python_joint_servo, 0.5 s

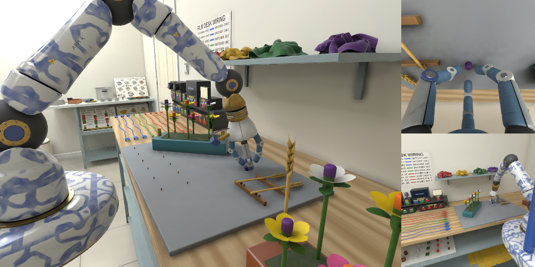R joints -16 37 -22 98 24 32 -79, 618 0 39, 29 -1 -96, 47 87 14, 30, tips 0 -23 147, 20 12 147, -19 11 146. Torso joints 538. Base. Camera 222 -549 323, 38 88 -28, 92 -40 -3
arm.servo_j([-0.283, 0.643, -0.379, 1.708, 0.414, 0.561, -1.375])
arm.gripper.move(0.030)
arm.move_thumb(0.000, -0.023, 0.147)
arm.move_index(0.020, 0.012, 0.147)
arm.move_middle(-0.019, 0.011, 0.146)
torso.move(0.538)
base.move(0.000, 0.000, 0.000)

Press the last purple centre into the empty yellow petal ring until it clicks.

arm.servo_j([-0.251, 0.725, -0.383, 1.464, 0.310, 0.924, -1.414])
arm.gripper.move(0.029)
arm.move_index(0.019, 0.012, 0.147)
arm.move_middle(-0.020, 0.011, 0.146)
